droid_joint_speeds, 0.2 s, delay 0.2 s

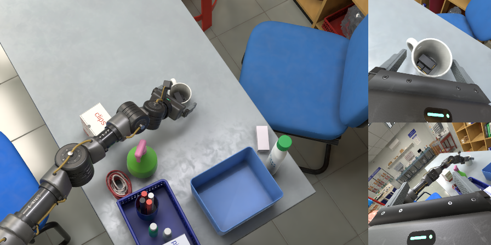R joints 97 34 -56 143 -42 -23 -26, 374 30 450, 27 96 -7, 86 -28 -43, 110. L joints 75 31 -68 25 -31 -22 -96, 837 544 67, 70 30 -64, 39 -92 0, 110. Torso joints 626. Camera 315 -177 1963, 24 31 -92, 85 -52 5

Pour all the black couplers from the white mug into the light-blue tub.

[-0.01, 0.01, 0.00, 0.00, 0.01, 0.01, -0.01, 0.00, 0.01, -0.03, 0.00, -0.07, 0.01, 0.03, -0.03, 0.36, 0.000]
